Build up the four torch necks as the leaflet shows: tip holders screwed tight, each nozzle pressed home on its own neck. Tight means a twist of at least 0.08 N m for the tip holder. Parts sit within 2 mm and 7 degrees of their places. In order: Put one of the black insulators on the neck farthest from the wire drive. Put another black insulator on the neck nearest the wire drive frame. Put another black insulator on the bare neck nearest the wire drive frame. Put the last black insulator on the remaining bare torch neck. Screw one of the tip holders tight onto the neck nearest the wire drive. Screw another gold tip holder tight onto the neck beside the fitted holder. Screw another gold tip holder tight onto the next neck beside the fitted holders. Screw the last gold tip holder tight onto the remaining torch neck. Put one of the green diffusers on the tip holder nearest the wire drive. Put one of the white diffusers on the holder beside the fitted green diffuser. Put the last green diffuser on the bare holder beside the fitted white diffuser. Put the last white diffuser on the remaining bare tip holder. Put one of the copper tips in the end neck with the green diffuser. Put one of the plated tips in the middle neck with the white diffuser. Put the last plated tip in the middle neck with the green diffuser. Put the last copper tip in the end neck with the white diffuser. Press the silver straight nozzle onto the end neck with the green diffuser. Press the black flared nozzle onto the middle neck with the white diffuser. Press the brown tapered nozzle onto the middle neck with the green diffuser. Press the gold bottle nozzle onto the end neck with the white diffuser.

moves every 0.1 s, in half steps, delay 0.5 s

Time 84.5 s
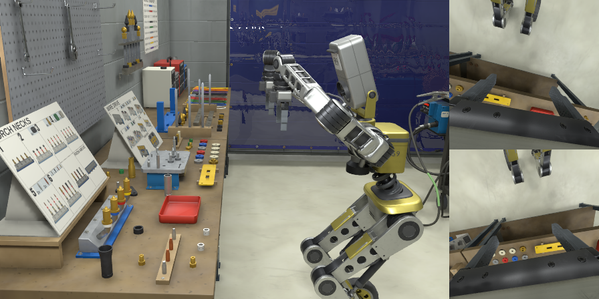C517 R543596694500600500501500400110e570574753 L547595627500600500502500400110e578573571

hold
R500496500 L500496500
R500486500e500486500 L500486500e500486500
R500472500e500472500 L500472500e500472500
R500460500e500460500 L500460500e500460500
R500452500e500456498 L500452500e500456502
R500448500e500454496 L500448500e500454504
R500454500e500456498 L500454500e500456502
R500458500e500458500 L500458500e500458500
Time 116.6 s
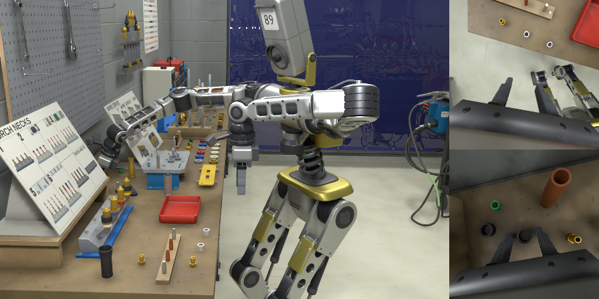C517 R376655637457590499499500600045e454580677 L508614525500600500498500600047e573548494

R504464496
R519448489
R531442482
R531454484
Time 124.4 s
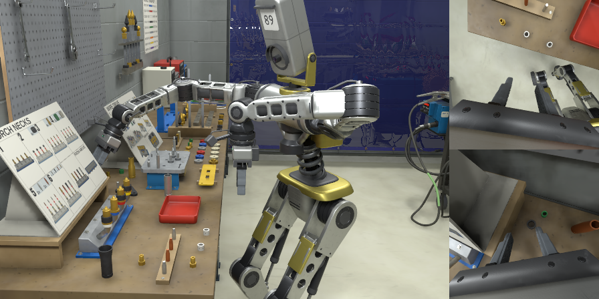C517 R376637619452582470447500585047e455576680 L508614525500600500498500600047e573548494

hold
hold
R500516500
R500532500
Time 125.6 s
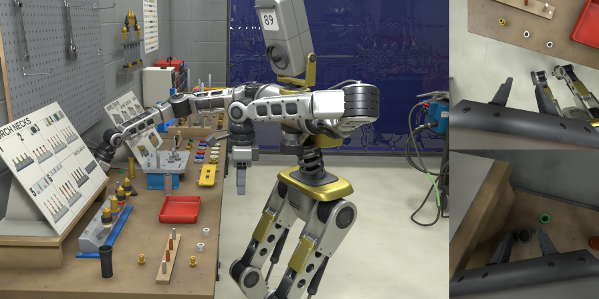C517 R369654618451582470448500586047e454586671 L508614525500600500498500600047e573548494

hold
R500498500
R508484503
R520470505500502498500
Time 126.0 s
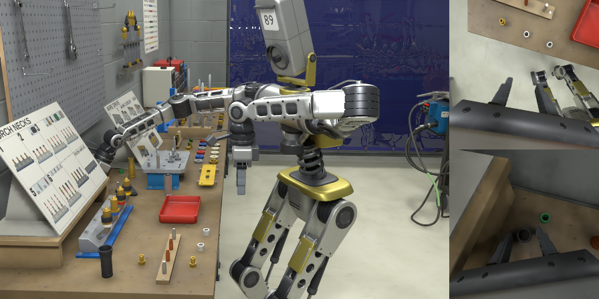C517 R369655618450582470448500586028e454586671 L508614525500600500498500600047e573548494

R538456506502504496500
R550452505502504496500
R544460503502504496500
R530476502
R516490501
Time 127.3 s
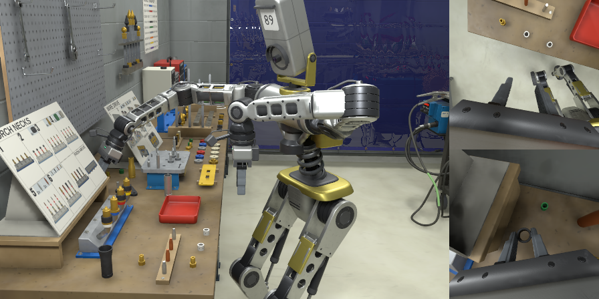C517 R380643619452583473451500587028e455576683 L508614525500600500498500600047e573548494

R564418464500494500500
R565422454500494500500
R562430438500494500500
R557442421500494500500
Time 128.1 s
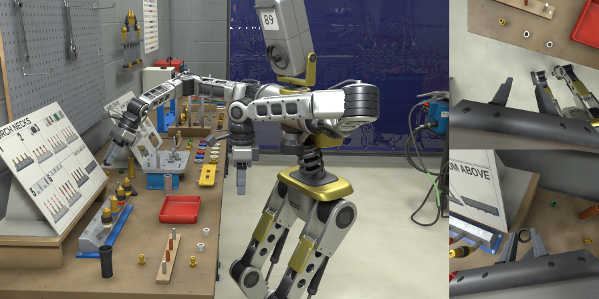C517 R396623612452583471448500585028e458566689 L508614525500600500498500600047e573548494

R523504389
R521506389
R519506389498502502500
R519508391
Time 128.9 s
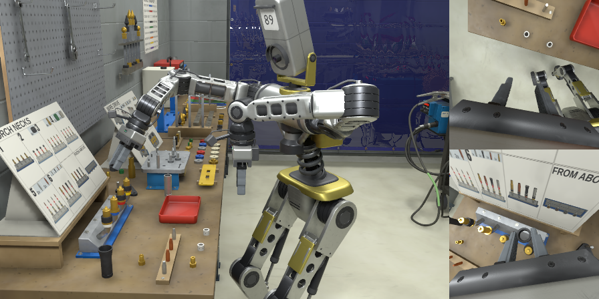C517 R411616566452583470447500585028e454562649 L508614525500600500498500600047e573548494

R504514474
R501510492
hold
R500504500
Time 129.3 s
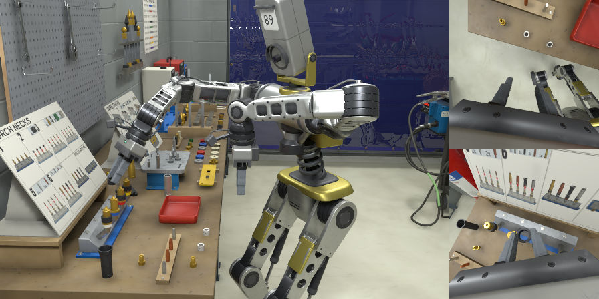C517 R416618544451582471448500586028e461566628 L508614525500600500498500600047e573548494

hold
hold
hold
R502510500
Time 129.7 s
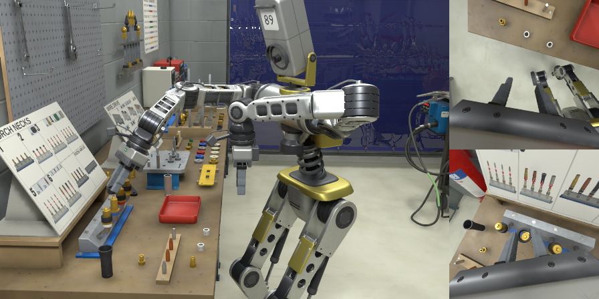C517 R417621539451582470448500586028e462568624 L508614525500600500498500600047e573548494

R502520500
R502524500
R500520500
R500522500
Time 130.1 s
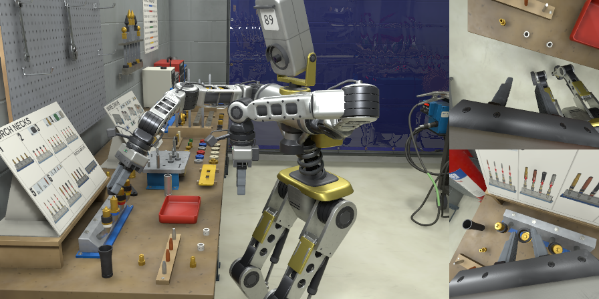C517 R417621539451582470448500586028e462568624 L508614525500600500498500600047e573548494

R500528500
R500532500
R500530500
R500522500
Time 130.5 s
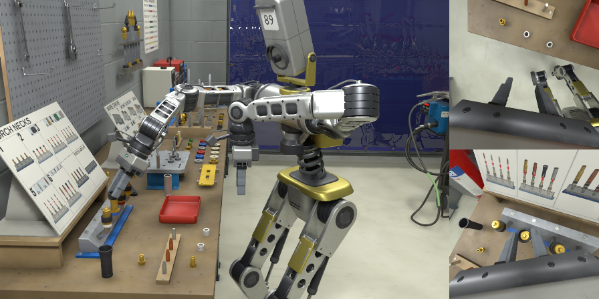C517 R417625539451582470448500586028e462570624 L508614525500600500498500600047e573548494

R500516500
hold
R500502500
hold
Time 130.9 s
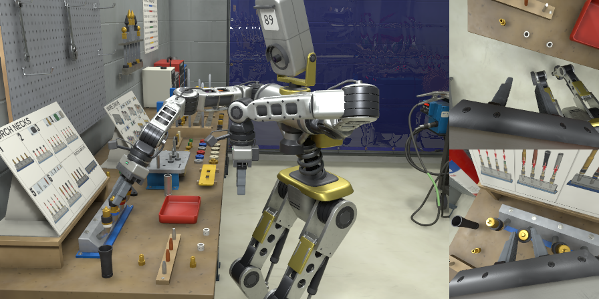C517 R417631539451582470448500586028e462573623 L508614525500600500498500600047e573548494

hold
R500500500500500500520
hold
hold
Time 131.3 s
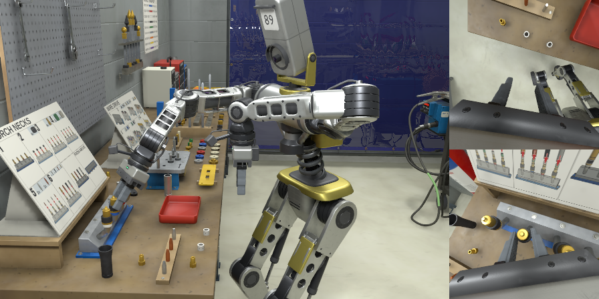C517 R417633539451582470448500586028e463574623 L508614525500600500498500600047e573548494

hold
R500488500
R500468500
R507450510500494500500
R520442529500482498500e474454554
R530446556502472496500e466448586
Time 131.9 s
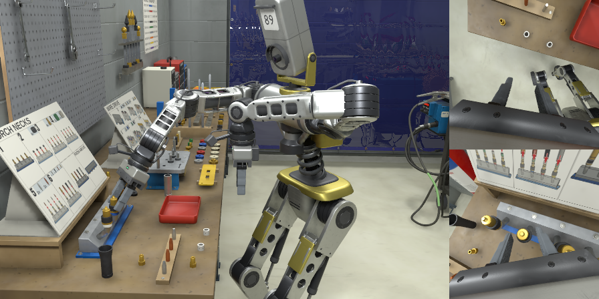C517 R417633538451582470448500586048e463574623 L508614525500600500498500600047e573548494

R543456579504466496500e465460608
R548470593504466494500e472472622
R548478601504468494500e482478623
R547486605504470494486
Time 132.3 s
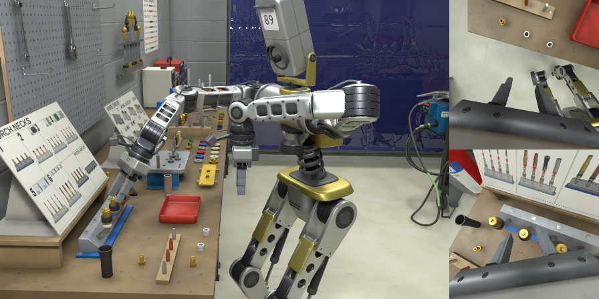C517 R419624541453582467443500582048e460568629 L508614525500600500498499600047e573548494

R547490605504470496500
R545494605506470496500
R543496605506472496500
R541498607506472494500
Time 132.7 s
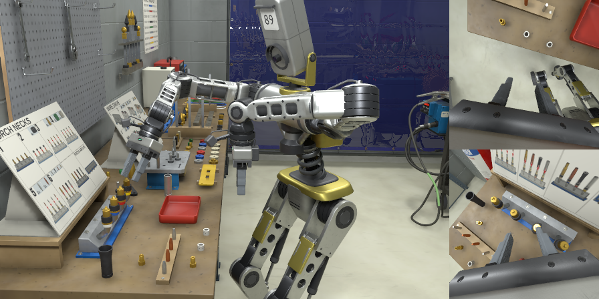C517 R428617560464584460426500567048e454561653 L508614525500600501498499600047e573549494

R541502609506472494500
R541502609506472496500
R541502607506474498500e554514600
R539502607506474498500
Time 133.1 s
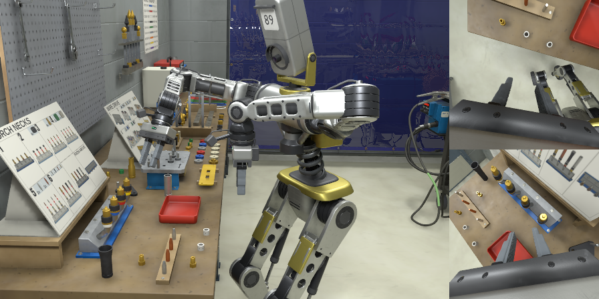C517 R438615582474586456413499550034e455561678 L508614525500600501498499600047e573548494

R535504610506474496500
R535504612506472496500
R535504612506472498500
R537506611506474498500
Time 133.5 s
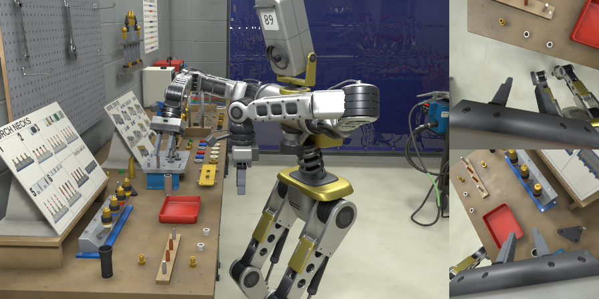C517 R446615605484588455405499532034e464564701 L508614525500600501498499600047e573548494

R537510611508476499500
R537512611510478499500
R539516611510478499500
R539520611512478499500e596540530
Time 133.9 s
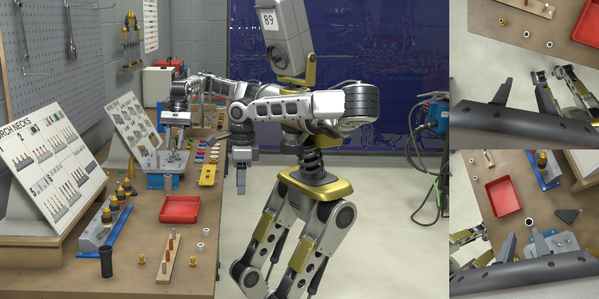C517 R453615628494590456401499513034e481571720 L508614525500600501498499600047e573548494

R539524611514480499500
R535528610516484501500
R531532612516486501500
R527534614516486501500e584520501
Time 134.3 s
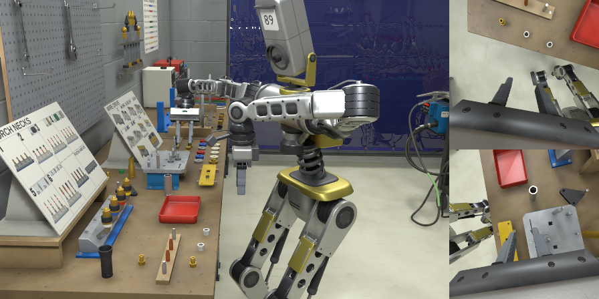C517 R461617652501592461400499496034e501579731 L508614525500600501498499600047e573548494

R519534615516488501500e572516497
R511534617516490501500e562508496
R505532617516490501500e546488497
R497530616514490501500e534474500
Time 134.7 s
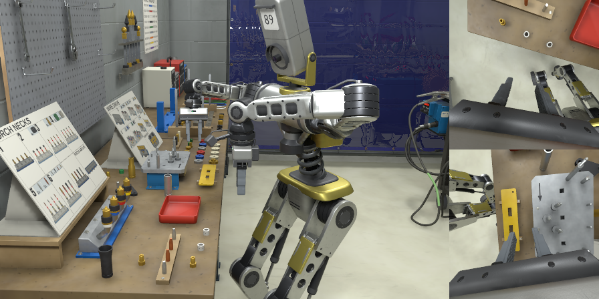C517 R468623675504595470401499484034e522585735 L508614525500600500498500600047e573548494

R489528616512492503500
R483528615512494503500
R479526615510494503500e494494502
R475526613510494503500e484498503
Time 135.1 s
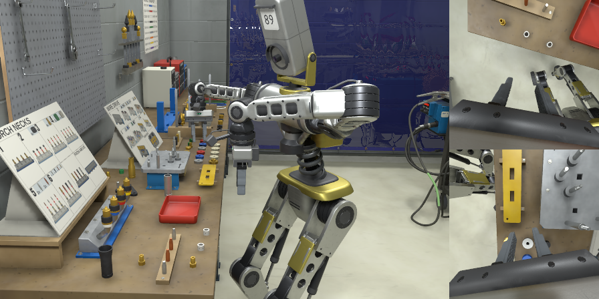C517 R471630699505598481403500476034e535587734 L508614525500600500498500600047e573548494

R473526612510494503500e474496504
R473524611510494503500e468498504
R473524611508492503500e462498504
R473526611508492503500e460498501
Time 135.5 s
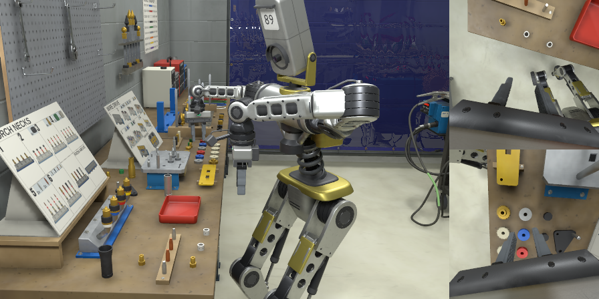C517 R467635723504599488404500471034e537583735 L508614525500600500498500600047e573548494

R473528609510492503500e452498501
R476526593510492503500e454498499
R483522571508492503500e460498499
R489516545e472500498
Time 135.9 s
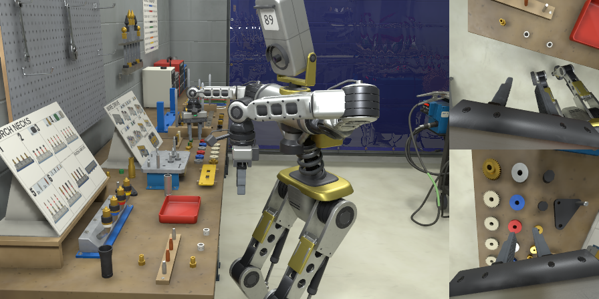C517 R461641746502600493406500466034e531583735 L508614525499600500498500600047e573548494

R493512520e488502497
hold
hold
R500500500
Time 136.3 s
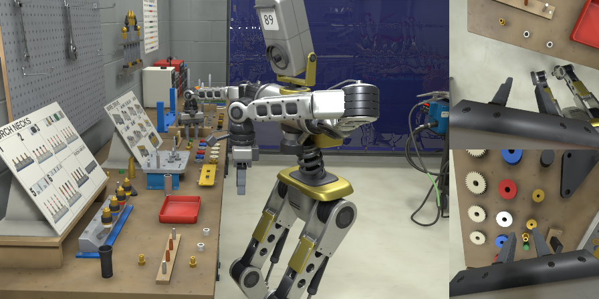C517 R457646765501600498408500460034e521583735 L508614525500600500498500600047e573548494

hold
hold
R500512500
R498526502500502500500
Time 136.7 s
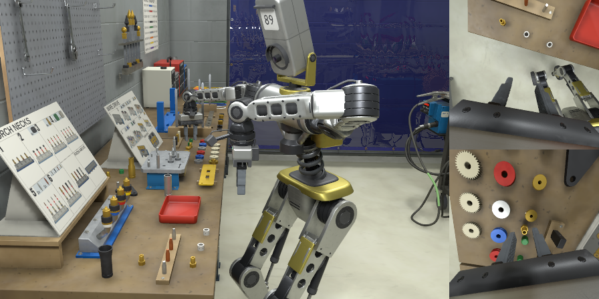C517 R456648767501600499408500460034e519583735 L508614525500600500498500600047e573548494

R498534500500504500500
R498534500
R500526500
R500516500
R500508500
hold
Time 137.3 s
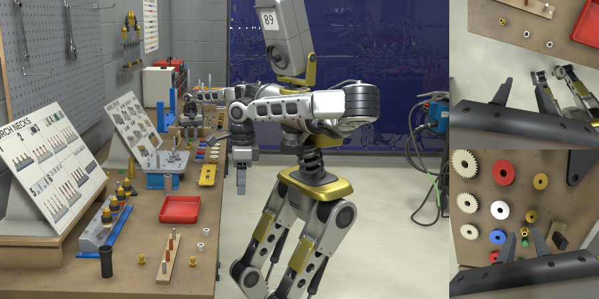C517 R456651768501600499408500461034e518584735 L508614525500600500498500600047e573548494

hold
R500498500500502500466
hold
R502500500
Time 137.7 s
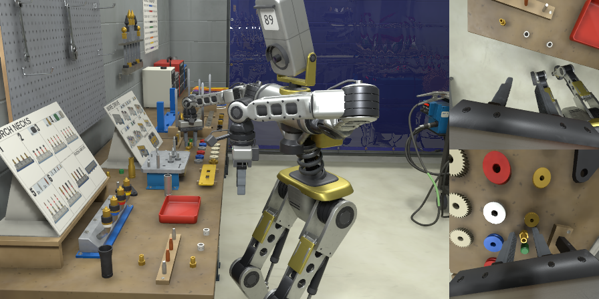C517 R455656768501600499408500462034e517584735 L508614525500600500498500600047e573548494

hold
R500498500
R500482500
R498464496e510498501
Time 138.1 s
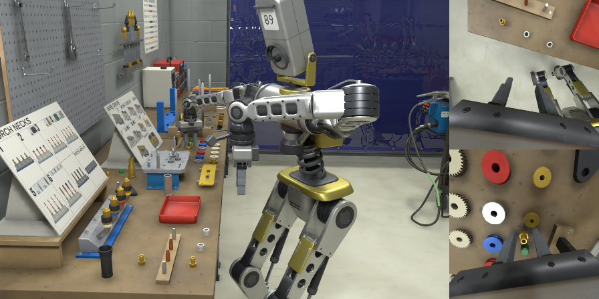C517 R455656768501600499407500462016e517584735 L508614525500600500498500600047e573548494

R497444488
R493434482500498500500
R493444484
R495464488
